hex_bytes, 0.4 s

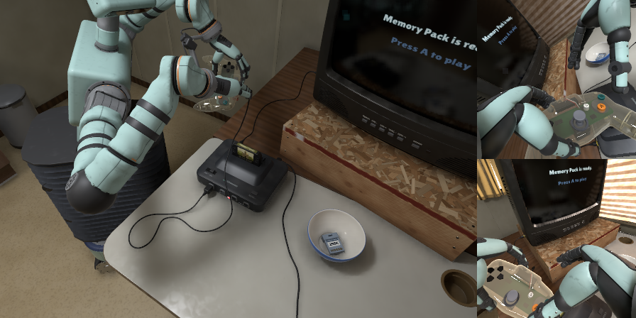R -23 473 689, -1 66 75, 98 15 -12, 81, tips 13 -10 103, 18 89 104, 3 89 105. L -27 493 774, -5 100 -5, -99 -4 15, 64, tips 13 -2 105, 18 -79 105, 3 -79 105. Camera 806, 0 73 68, 100 0 0

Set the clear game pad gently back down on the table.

8137C880882A7BF77A00080080080080080080080080080080882080C7788C3754644800800800800800800800800800
